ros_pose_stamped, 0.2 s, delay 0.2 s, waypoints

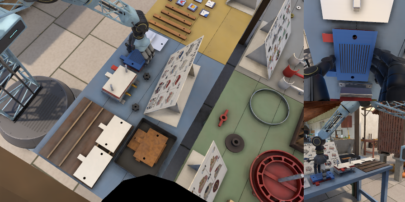R 694 468 30, -1 0 -100, 100 -7 -1, 104, tips 0 -67 176, 30 61 178, 0 61 178, -30 61 178. Base. Camera 1105 -264 1222, -16 38 -91, 89 45 3
pose: {position: {x: 0.6945, y: 0.4678, z: 0.0299}, orientation: {x: -0.732, y: -0.681, z: 0.003, w: 0.001}}
gripper: {position: 0.1042}
thumb: {thumb_x: 0.0000, thumb_y: -0.0669, thumb_z: 0.1763}
index: {index_x: 0.0303, index_y: 0.0606, index_z: 0.1783}
middle: {middle_x: 0.0000, middle_y: 0.0606, middle_z: 0.1780}
ring: {ring_x: -0.0303, ring_y: 0.0606, ring_z: 0.1781}
base: {forward: 0.0000, left: 0.0000, turn_left: 0.000}

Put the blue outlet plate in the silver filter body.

pose: {position: {x: 0.6940, y: 0.4673, z: 0.0551}, orientation: {x: -0.732, y: -0.681, z: 0.003, w: 0.000}}
gripper: {position: 0.0893}
thumb: {thumb_x: 0.0000, thumb_y: -0.0446, thumb_z: 0.1761}
index: {index_x: 0.0303, index_y: 0.0483, index_z: 0.1779}
middle: {middle_x: 0.0000, middle_y: 0.0472, middle_z: 0.1782}
ring: {ring_x: -0.0303, ring_y: 0.0490, ring_z: 0.1780}
base: {forward: -0.0001, left: 0.0000, turn_left: 0.000}
